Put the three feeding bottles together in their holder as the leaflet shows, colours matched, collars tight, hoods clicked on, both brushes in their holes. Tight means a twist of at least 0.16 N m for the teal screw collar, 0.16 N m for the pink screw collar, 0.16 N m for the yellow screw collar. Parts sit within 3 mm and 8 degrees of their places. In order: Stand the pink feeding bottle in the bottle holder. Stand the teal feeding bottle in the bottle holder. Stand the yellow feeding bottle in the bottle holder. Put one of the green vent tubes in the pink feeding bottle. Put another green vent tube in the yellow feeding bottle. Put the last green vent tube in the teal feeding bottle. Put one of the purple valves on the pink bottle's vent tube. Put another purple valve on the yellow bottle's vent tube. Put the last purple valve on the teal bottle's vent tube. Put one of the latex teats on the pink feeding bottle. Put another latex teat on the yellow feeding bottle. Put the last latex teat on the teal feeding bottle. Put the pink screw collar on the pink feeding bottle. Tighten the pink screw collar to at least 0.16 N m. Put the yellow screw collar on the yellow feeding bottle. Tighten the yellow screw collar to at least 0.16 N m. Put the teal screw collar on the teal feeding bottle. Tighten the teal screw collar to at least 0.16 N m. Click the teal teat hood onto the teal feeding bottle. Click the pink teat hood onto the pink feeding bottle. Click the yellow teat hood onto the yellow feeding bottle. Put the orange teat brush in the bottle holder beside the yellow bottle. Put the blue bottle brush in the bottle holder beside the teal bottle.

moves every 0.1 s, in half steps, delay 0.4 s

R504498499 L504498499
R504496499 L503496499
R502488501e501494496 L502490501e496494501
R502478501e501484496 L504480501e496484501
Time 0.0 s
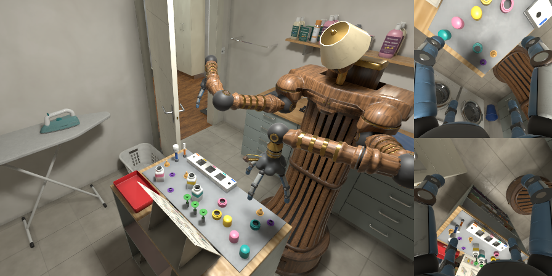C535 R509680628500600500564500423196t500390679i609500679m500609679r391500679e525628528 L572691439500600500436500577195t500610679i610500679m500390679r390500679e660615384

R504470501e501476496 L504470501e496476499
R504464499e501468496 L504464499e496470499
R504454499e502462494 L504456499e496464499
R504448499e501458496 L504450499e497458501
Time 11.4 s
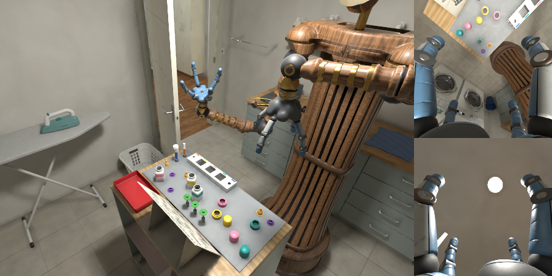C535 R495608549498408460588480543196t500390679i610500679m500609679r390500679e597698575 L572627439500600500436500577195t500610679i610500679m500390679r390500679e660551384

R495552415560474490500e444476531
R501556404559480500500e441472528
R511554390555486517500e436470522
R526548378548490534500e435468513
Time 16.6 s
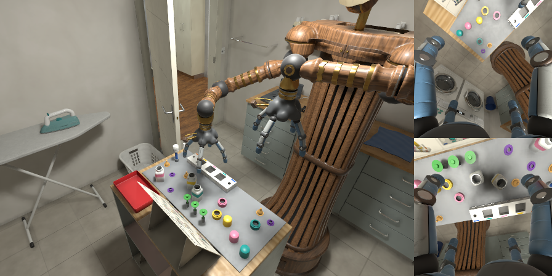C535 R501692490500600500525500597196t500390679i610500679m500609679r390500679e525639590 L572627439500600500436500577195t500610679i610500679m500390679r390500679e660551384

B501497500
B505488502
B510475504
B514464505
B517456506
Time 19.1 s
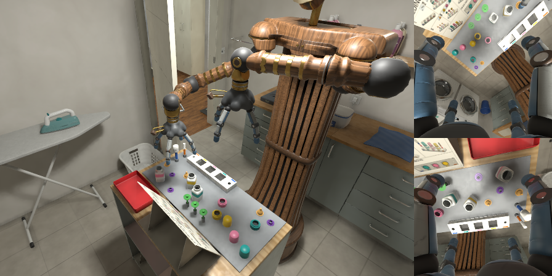C535 R461692505500600500521500598196t500390679i610500679m500609679r390500679e480639606 L533627457500600500433500574195t500610679i610500679m500390679r390500679e624551406

R469536510t500510500i489500500m500489500r511500500e501500498 L531586484499478502500t500490500i489500500m500511500r511500500
R469540510t500507500i489500500m500489500r511500500e504510495 L536592483502478501500t500493500i489500500m500511500r511500500
R469540510t500505500i489500500m500489500r511500500e505512493 L538592484502478501500t500495500i489500500m500511500r511500500
R469540510t500505500i489500500m500489500r511500500 L538592484500478500500t500495500i489500500m500511500r511500500
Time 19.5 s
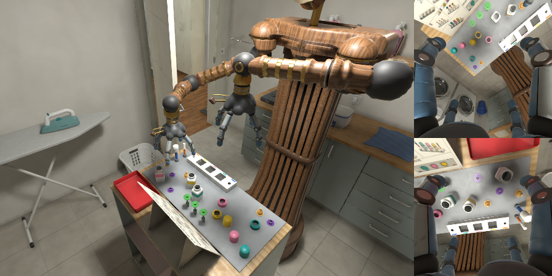C535 R459694505500600500521500598191t500395679i605500679m500605679r395500679e478636607 L535633456501600500427501568190t500605679i605500679m500395679r395500679e625553405

R469540510t500506500i489500500m500489500r511500500 L536590483500478500500t500494500i489500500m500511500r511500500
R466540511t500508500i489500500m500489500r511500500 L533592484499478502500t500493500i489500500m500511500r511500500
R466540511t500508500i489500500m500489500r511500500 L533592484499478502500t500492500i488500500m500511500r511500500
R467540509t500509500i489500500m500489500r511500500 L535590485500478500500t500491500i488500500m500512500r512500500
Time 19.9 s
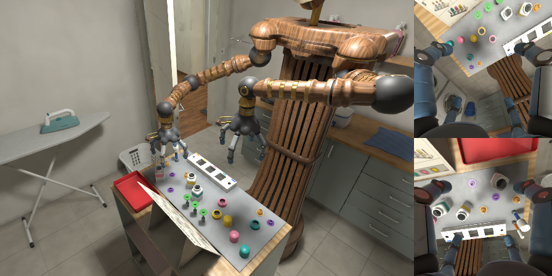C535 R450705507501600500521500598162t500407679i589500679m500589679r411500679e479638608 L543656452500600500415500553162t500593679i589500679m500411679r411500679e631564400

R469538510t500509500i488500500m500488500r512500500 L535590485500478500500t500491500i488500500m500512500r512500500
R469538510t500509500i488500500m500488500r512500500 L535590485499478502500t500491500i488500500m500512500r512500500
R469536510t500509500i488500500m500488500r512500500 L537590486499478502500t500491500i488500500m500512500r512500500
R473530509t500509500i488500500m500488500r512500500 L536592488500478500500t500491500i488500500m500512500r512500500
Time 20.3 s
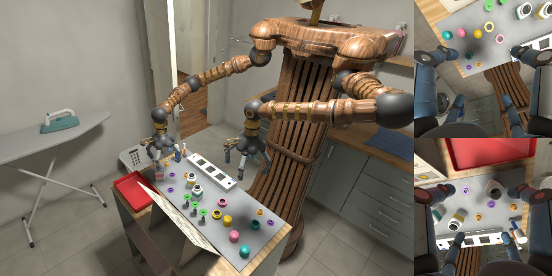C535 R443713509501600500521500598143t500415679i577500679m500577679r423500679e480639607 L549674449500600500408500539143t500585679i577500679m500423679r423500679e634571397

R480524508t500511500i488500500m500488500r512500500 L535590487500478500500t500489500i488500500m500512500r512500500
R490512505t500512500i487500500m500487500r513500500 L530576488499478502500t500488500i488500500m500512500r512500500
Rt500512500i487500500m500487500r513500500 L523556489497480501500t500488500i487500500m500513500r513500500
Rt500513500i487500500m500487500r513500500 L515530495497488501500t500487500i487500500m500513500r513500500
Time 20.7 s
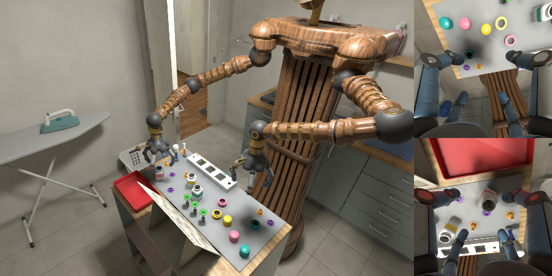C535 R435722511501600500521500598117t500426679i563500679m500563679r437500679e480641605 L556695446500600500403500523117t500574679i563500679m500437679r437500679e638583395

Rt500513500i494500500m500494500r506500500 Lt500487500i487500500m500513500r513500500
Rt500513500i495500500m500495500r505500500 Lt500487500i494500500m500506500r506500500
Rt500502499i497500499m500497499r503500499 Lt500487500i494500500m500506500r506500500
Rt500506497i488500496m500488496r512500496 Li498500499m500502499r502500499
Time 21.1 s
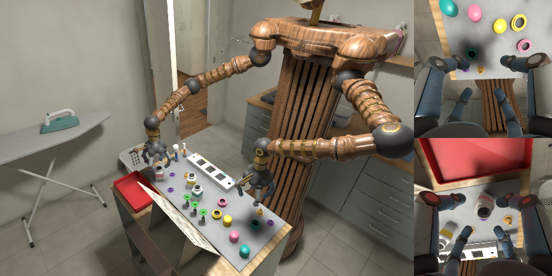C535 R432726512501600500521500598089t500441679i549500679m500549679r451500679e481641604 L562712443500600500400500506089t500560679i548500679m500451679r451500679e642595395

Rt500503500i499500500m500499500r501500500 Lt500495497i488500496m500512496r512500496
Lt500497500i499500500m500502500r502500500
R502498501t500502502 L504496501t500496499i496500499m500504499r504500499
Rt500503499i497500499m500497499r503500499 Lt500488496i488500494m500512494r512500494
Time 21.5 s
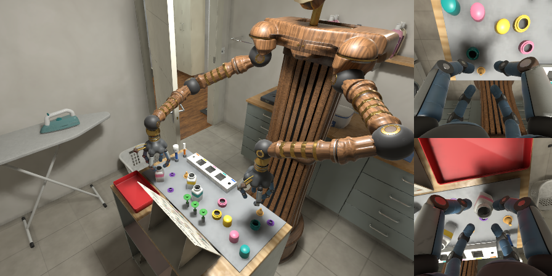C535 R432726512500600500521500598067t500454679i540500679m500540679r460500679e481641604 L562713443500600500400500504058t500541679i537500679m500463679r463500679e642596395

Rt500502500i501500500m500501500r499500500 Lt500499501i503500501m500497501r497500501
Lt500501501
Lt500505503
R505500504
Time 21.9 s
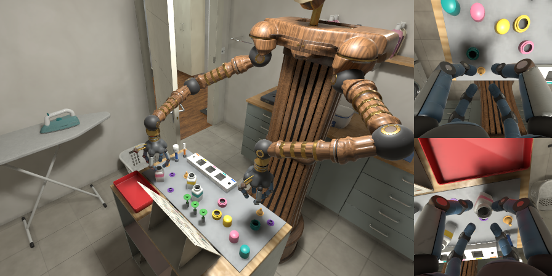C535 R432726512500600500521500598061t500458679i539500679m500539679r461500679e481641604 L562713443500600500400500505049t500537678i532500678m500468678r468500678e642595395

R508506507
R507516509
R504522506
R504526501
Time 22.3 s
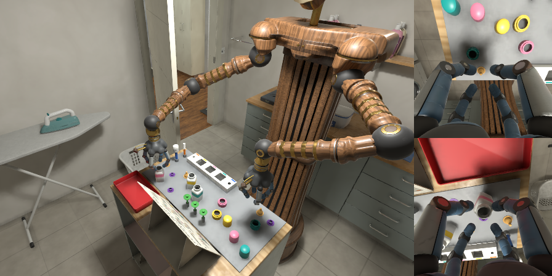C535 R432726512500600500521500598060t500460679i539500679m500539679r461500679e481641605 L563713443500600500400500504049t500535679i534500679m500466679r466500679e642595395

R504528499
R504522499e506516483
R504508501
R504500501
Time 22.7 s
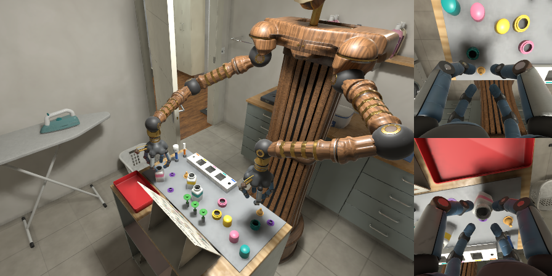C535 R433729513500600500521500598060t500460679i539500679m500539679r461500679e482643605 L563713443500600500400500504050t500535679i535500679m500465679r465500679e642595394

hold
hold
Rt500506500i495500500m500495500r505500500
Rt500512500i489500500m500489500r511500500
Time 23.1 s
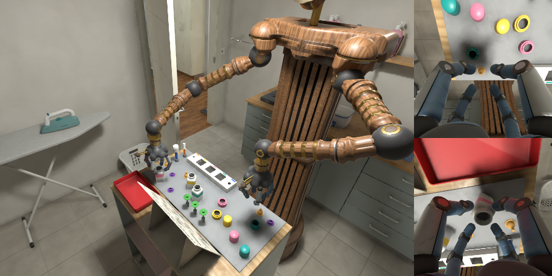C535 R433734513500600500521500598060t500460679i539500679m500539679r461500679e483646604 L562713443500600500400500505050t500535679i535500679m500465679r465500679e642595394

Rt500513500i488500500m500488500r512500500
Rt500503499i498500499m500498499r502500499
Rt500505498i493500497m500493497r507500497
Rt500509496i487500494m500487494r513500494
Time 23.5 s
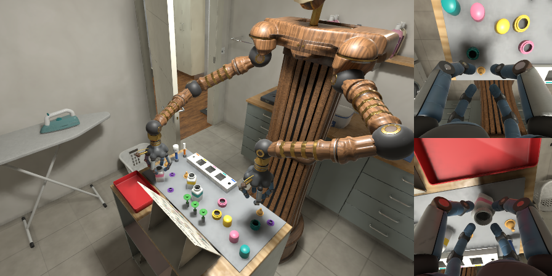C535 R433734513500600500521500598055t500463679i537500679m500537679r463500679e483646604 L563713443500600500400500505050t500535679i535500679m500465679r465500679e642595394

Rt500513494i481500492m500481492r519500492
Rt500511495
R512486502502496501500
R528464506502486501500
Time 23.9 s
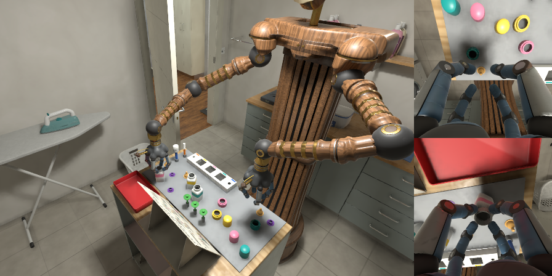C535 R433734513500600500521500598037t500472678i529500678m500529678r471500678e483646604 L563713443500600500400500504050t500535679i535500679m500465679r465500679e642595394

R552450510500480500500
R577446515500480500500
R594452517500480500500
R600460517501480498500
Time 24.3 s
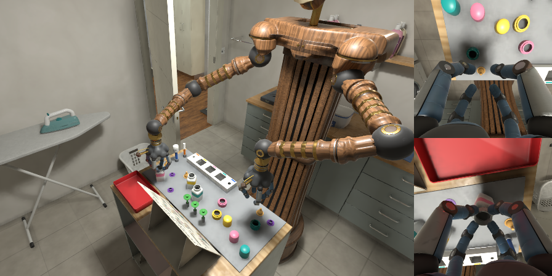C535 R436731514500600500516500599034t500474678i527500678m500527678r473500678e483644606 L562713443500600500400500505050t500535679i535500679m500465679r465500679e642595394

R604470519501480496500e513508535
R608478520501480496500e516514531
R609486523501480496500e516512527
R609494523501480498500e515512523
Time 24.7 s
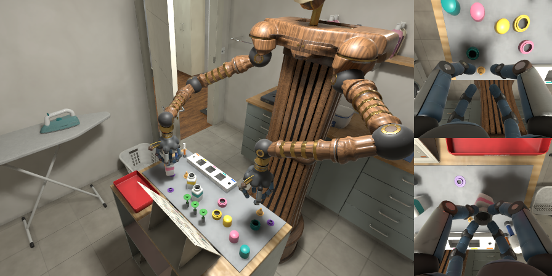C535 R454721517499600500501500600034t500474678i527500678m500527678r473500678e484643618 L563713443500600500400500504050t500535679i535500679m500465679r465500679e642595394

R610500521501480498500e515512518
R610500521501480498500e512512513
R608498520501478498500e511512510
R610500521501478496500e511512506
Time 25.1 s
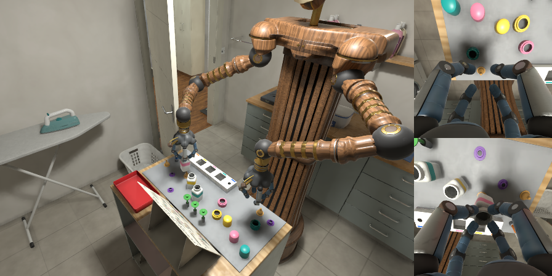C535 R475718521499600500487500599034t500474678i527500678m500527678r473500678e487645625 L562713443500600500400500504050t500535679i535500679m500465679r465500679e642595394

R596506518503480497500e506510500
R568518512503480499500 L502500501
R540522506501484498500
R518516502
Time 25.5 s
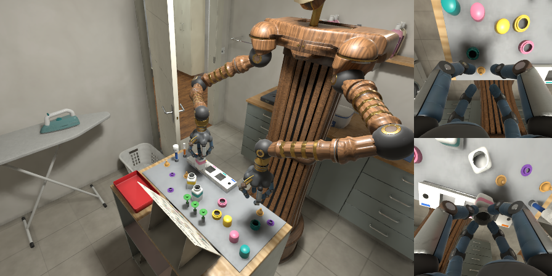C535 R498718526499600499471500596034t500474678i527500678m500527678r473500678e491648630 L563713443500600500400500505050t500535679i535500679m500465679r465500679e642596394

R506508502
hold
R502500501
hold
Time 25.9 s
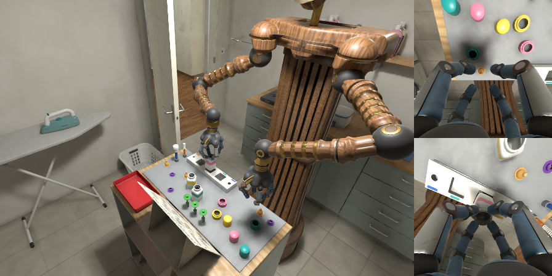C535 R511721528499600500459500591034t500474678i527500678m500527678r473500678e492650631 L563713443500600500400500505050t500535679i535500679m500465679r465500679e642596395

hold
R502500501
R499502502
R499506502500502500500
R502508501
R504508501
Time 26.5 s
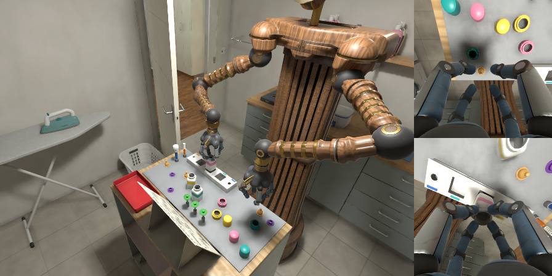C535 R511722528500600500459500591034t500474678i528500678m500527678r473500678e492650631 L563713443500600500400500505050t500535679i535500679m500465679r465500679e642596395

R502508501
R502508501
R502508501
R501508503
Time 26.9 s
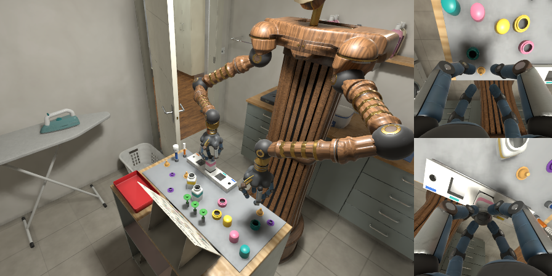C535 R511724528500600500460500592034t500474678i528500678m500527678r473500678e493651631 L562713443500600500400500504050t500535679i535500679m500465679r465500679e642596395

R502510501
R502510501e505508498
R502508501e505508498
R502508501
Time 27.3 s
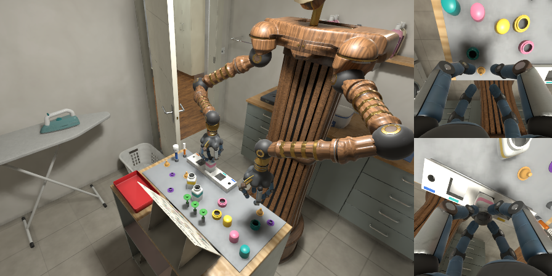C535 R511726528500600500460500592034t500474678i528500678m500527678r473500678e493651631 L563713443500600500400500505050t500535679i535500679m500465679r465500679e642596395

R502508501
R502508501
R502510501
R502510501
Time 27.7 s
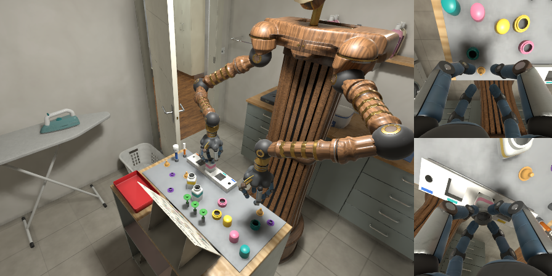C535 R511729528500600500460500592034t500474678i528500678m500527678r473500678e494652631 L563713443500600500400500504050t500535679i535500679m500465679r465500679e642596395

R504508501
R502498501
hold
hold
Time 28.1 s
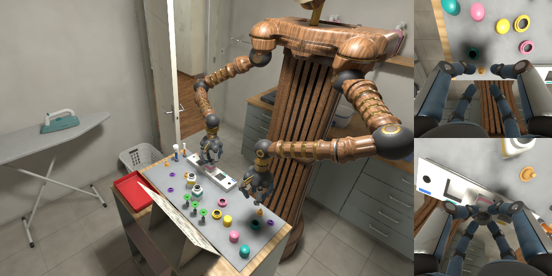C535 R511731528500600500460500592034t500474678i528500678m500527678r473500678e494653631 L563713443500600500400500504050t500535679i535500679m500465679r465500679e642596395

hold
hold
hold
R503500503t500508496i485501493m500486493r514501493
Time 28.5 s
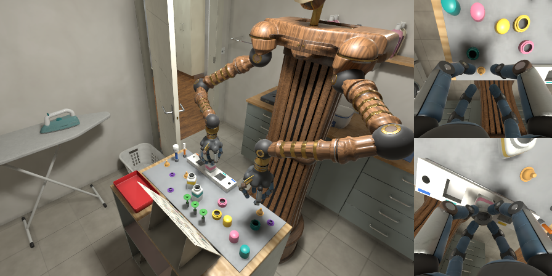C535 R511731528500600500460500592034t500474678i527500678m500527678r473500678e494653631 L563713443500600500400500505050t500535679i535500679m500465679r465500679e642596395

Rt500504499i494500498m500494498r506501498
R501498503t500499500i501500500m500501500r499500500
Rt500499500m500501500r499500500
R502500501t500498500i502500500m500502500r498500500
Rt500498500i502500500m500502500r498500500
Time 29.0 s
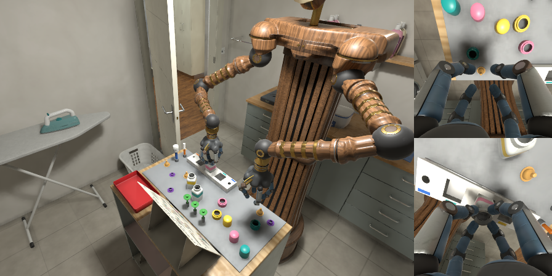C535 R511731528500600500460500592034t500474678i528500678m500527678r472500678e494653631 L563713443500600500400500505050t500535679i535500679m500465679r465500679e642596395

Rt500495500i504500500m500504500r496500500
Rt500490500i509500500m500509500r491500500
hold
Rm500507501
Rt500497501i503500501r497500501
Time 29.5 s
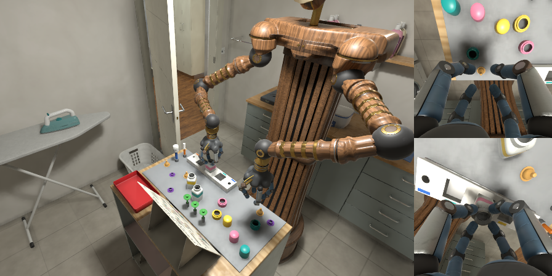C535 R511731528500600500460500592041t500470678i531500678m500531678r469500678e494653631 L562713443500600500400500504050t500535679i535500679m500465679r465500679e642596395

hold
Rt500499500
hold
R502496501
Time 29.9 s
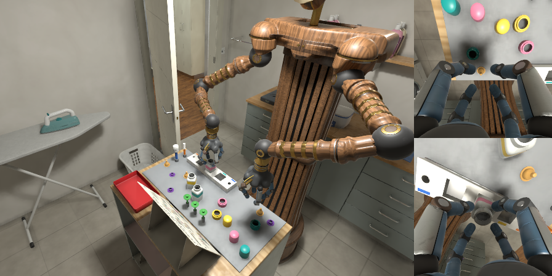C535 R511731528500600500460500592058t500461679i539500678m500539679r461500678e494653631 L563713443500600500400500505050t500535679i535500679m500465679r465500679e642596395

R501478498
R498454493
R490448469
R481458440e475498435
R474474420e475504416
R470488413e477502411
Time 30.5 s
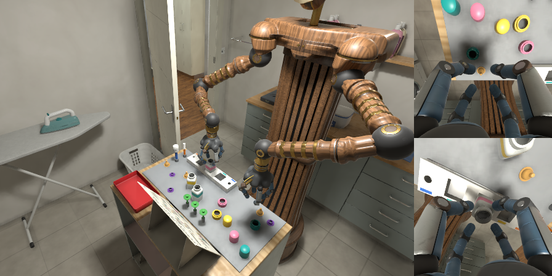C535 R511728528500600500460500592060t500460679i540500679m500539679r460500679e494652631 L563713443500600500400500504050t500535679i535500679m500465679r465500679e642596395

R470494413e479498411
R469496414e482494415
R469498414e486492416
R469498416e490490417
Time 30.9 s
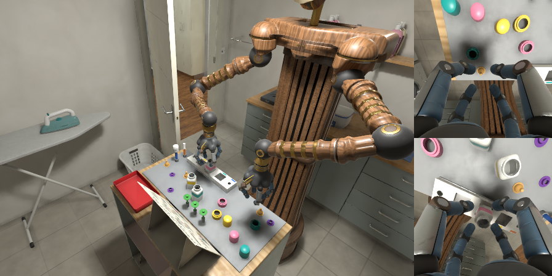C535 R506720514501600501460500592060t500460679i540500679m500539679r460500679e489650619 L562713443500600500400500504050t500535679i535500679m500465679r465500679e642596395

R469504416e493490419
R470512419e499492421
R477522434
R486530457
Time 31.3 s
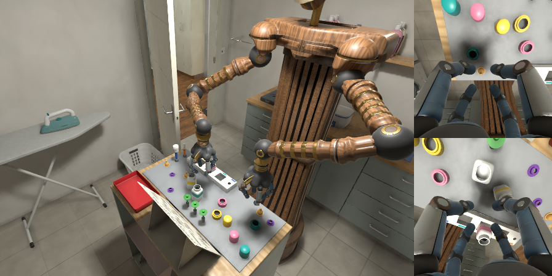C535 R499720494501600501460499592060t500460679i540500679m500539679r460500679e485649599 L563713443500600500400500505050t500535679i535500679m500465679r465500679e642595394

R494524481
hold
R499500504
hold
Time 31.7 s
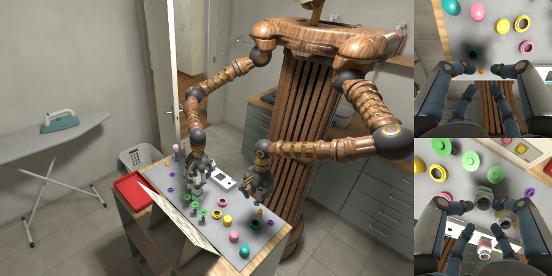C535 R492725477501600502460499592060t500460679i540500679m500539679r460500679e485648580 L563713442500600500400500505050t500535679i535500679m500465679r465500679e642595395

hold
hold
hold
R501500503
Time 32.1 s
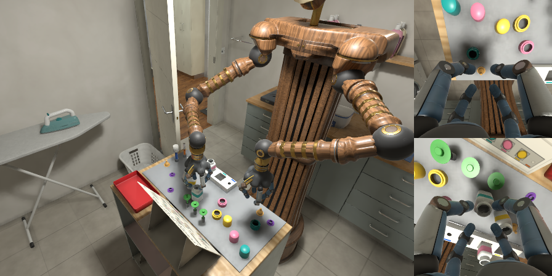C535 R492726476500600500460500592060t500460679i540500679m500539679r460500679e485648580 L563713443500600500400500505050t500535679i535500679m500465679r465500679e642595394

hold
hold
R499516502
R499536502
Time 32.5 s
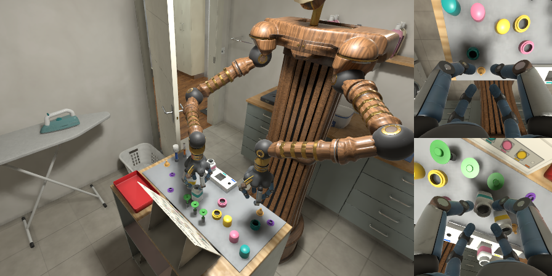C535 R492726476500600500460500592060t500460679i540500679m500539679r460500679e485648580 L563713443500600500400500504050t500535679i535500679m500465679r465500679e642595395

R499538502
R499530502
R501516503
R503504503
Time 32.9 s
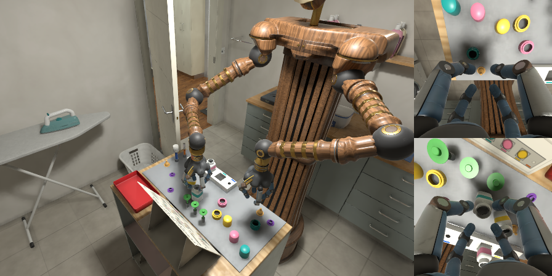C535 R492730476500600500460500592060t500460679i540500679m500539679r460500679e486649580 L563713443500600500400500505050t500535679i535500679m500465679r465500679e642595394

hold
hold
Rt500502500i497500500m500497500r503500500
Rt500508500i491500500m500491500r509500500
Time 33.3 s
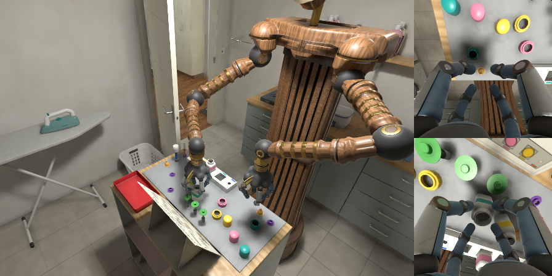C535 R491735476500600500460500592060t500460679i540500679m500539679r460500679e487651580 L563713443500600500400500504050t500535679i535500679m500465679r465500679e642595395

Rt500511500i487500500m500488500r513500500
Rt500511501i488500500m500488500r512500500
Rt500502499i496500498m500496498r504500498
Rt500506497i491500495m500490495r510500495
Rt500510495i484500492m500485492r516500492
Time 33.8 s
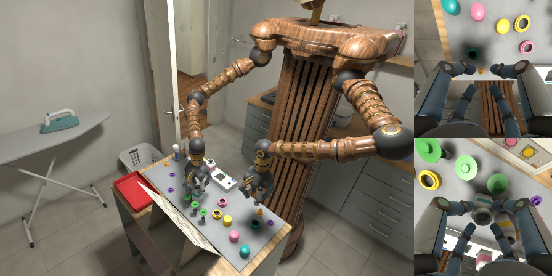C535 R491735476500600500460500592055t500463679i537500679m500537679r463500679e487651580 L563713443500600500400500505050t500535679i535500679m500465679r465500679e642595395

Rt500512495i482500492m500483493r518501492
R503494503
R510476512499502502500r518502491
R522456523499506502500i484499492m501484492
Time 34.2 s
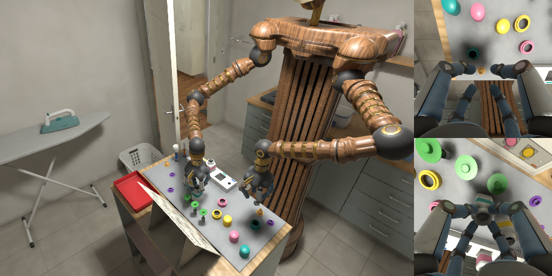C535 R491735476500600500460500592037t500471678i528500678m500528678r471499679e487651580 L563713443500600500400500504050t500535679i535500679m500465679r465500679e642595395

R539450540498508499500e498504533
R555454558501508498500e504512546
R563464567501506498500e508514550
R566474569502506501500e508514548
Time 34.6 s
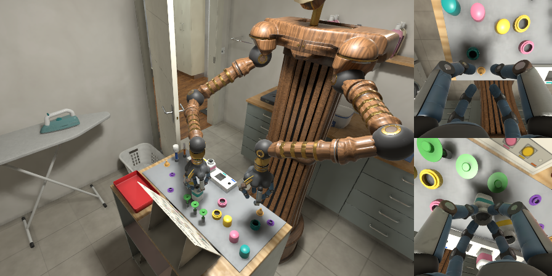C535 R493731478499600500461500592034t500473678i527500678m500526678r473499678e486650583 L563713442500600500400500505050t500535679i535500679m500465679r465500679e642595394

R568486570503508499500e513518545
R569492568503508499500e517520547
R570492570503506499500e517520547
R568492570503506499500e518518545
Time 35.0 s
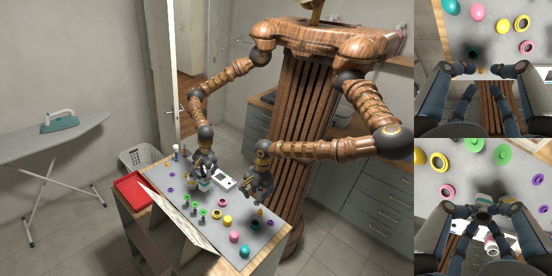C535 R503723488500600499466501594034t500473678i527500678m500526678r473499678e487652592 L563713443500600500400500505050t500535679i535500679m500465679r465500679e642595394

R554502556503508499500i484498492m499484492r516501492
R536514536503508499500
R519518518
R507514505
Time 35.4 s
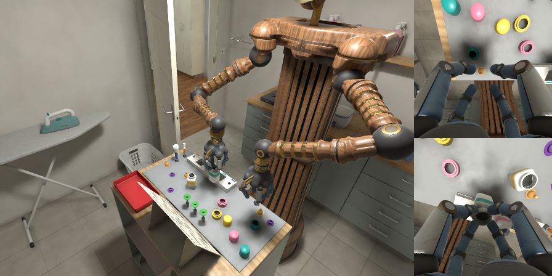C535 R518720503499600499471501596034t500473678i527500678m500526678r473499678e490656604 L563713443500600500400500504050t500535679i535500679m500465679r465500679e642596395

hold
R501500503501500498500
R501498503
hold
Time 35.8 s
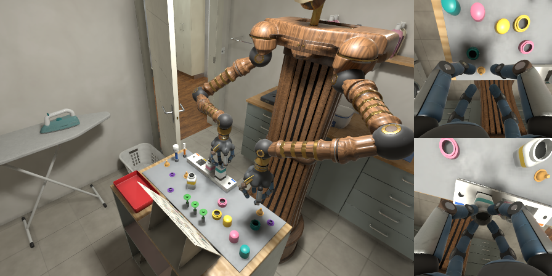C535 R526722512499600499476500597034t500473678i527500678m500526678r473499678e493659611 L563713443500600500400500504050t500535679i535500679m500465679r465500679e642596395

hold
R503502503500496500500
R503504503500494500500
R501506503
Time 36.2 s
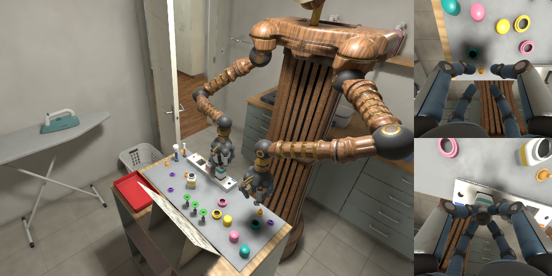C535 R526723512500600500476500597034t500473678i527500678m500526678r473499678e494659611 L563713443500600500400500505050t500535679i535500679m500465679r465500679e642595395

R501508503
R502508501
R502508501
R502510501i484497493r516502493
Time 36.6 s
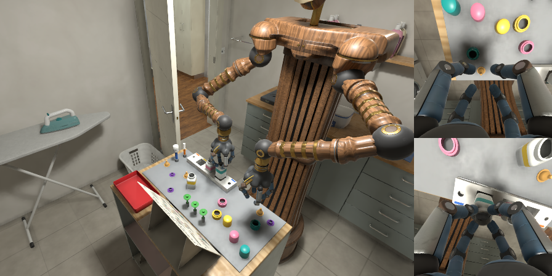C535 R526724512500600500474500596034t500473678i527500678m500526678r473499678e493659611 L563713443500600500400500505050t500535679i535500679m500465679r465500679e642595395

R501510503
R501508503
R502508501
R502508501e506508500
